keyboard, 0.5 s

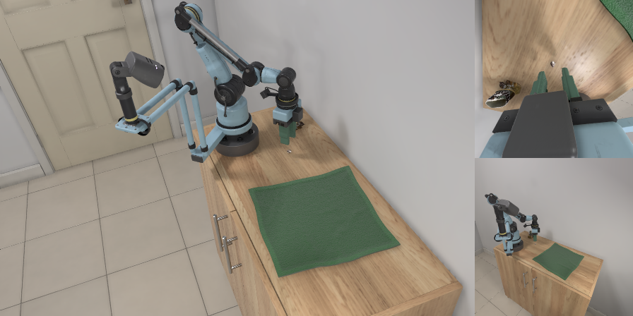R 77 844 1112, 0 100 0, -56 0 -83, 32. Camera 910, -6 63 77, 99 10 0

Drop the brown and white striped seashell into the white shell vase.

> d1 f47 s1 e7
